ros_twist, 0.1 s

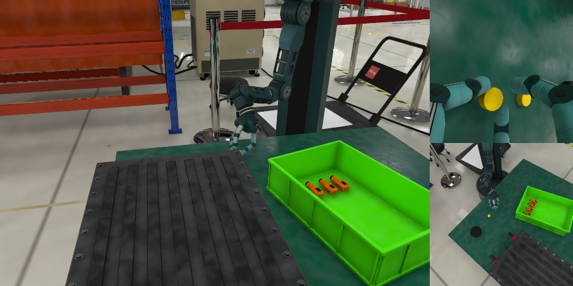R 536 -8 534, 72 6 -70, 42 -83 36, 29, tips 0 -24 152, 18 10 152, -21 12 152. Camera 1565 612 1184, -73 -51 -46, -57 82 -1

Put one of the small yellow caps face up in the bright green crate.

twist: {linear: {x: 0.000, y: 0.000, z: 0.000}, angular: {x: 0.00, y: 0.00, z: 0.00}}
gripper: {position: 0.027}
thumb: {thumb_x: 0.000, thumb_y: 0.000, thumb_z: 0.000}
index: {index_x: -0.013, index_y: 0.003, index_z: 0.000}
middle: {middle_x: 0.000, middle_y: 0.000, middle_z: 0.000}
